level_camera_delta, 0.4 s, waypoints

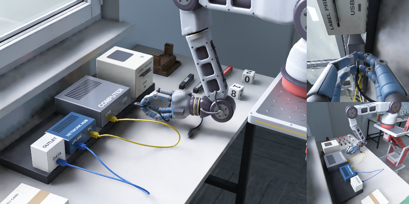R -3 857 1436, -96 9 25, 8 100 -4, 0, tips 18 -4 145, 18 5 146, -18 9 145, -18 -9 145. Base. Camera 1661, 1 51 86, 100 -2 0

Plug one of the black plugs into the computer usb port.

R484507506501500501501t500532476i500455461m500458467r500543466
